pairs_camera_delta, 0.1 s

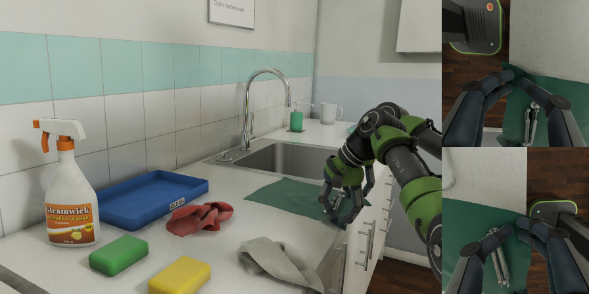R 383 132 1006, 0 97 24, 87 12 -47, 6, tips 0 -12 145, 12 11 146, -12 11 146. L 286 170 846, 0 97 24, -83 -13 54, 6, tips 0 12 146, 12 -11 147, -12 -11 147. Base. Camera 381, 1 -97 -24

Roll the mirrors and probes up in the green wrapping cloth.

R: position x=+2 y=+3 z=+0 rotation rx=-0.2 ry=+0.0 rz=-0.1 grip=+1 thumb thumb_x=+0 thumb_y=+1 thumb_z=-1 index index_x=+0 index_y=+2 index_z=+1 middle middle_x=+0 middle_y=+0 middle_z=+0 | L: position x=+6 y=+3 z=-4 rotation rx=-0.2 ry=+0.0 rz=-0.1 grip=+1 thumb thumb_x=+0 thumb_y=+0 thumb_z=+0 index index_x=+0 index_y=+0 index_z=+0 middle middle_x=+0 middle_y=+1 middle_z=+0 | base forward=+0 left=+0 turn_left=+0.0
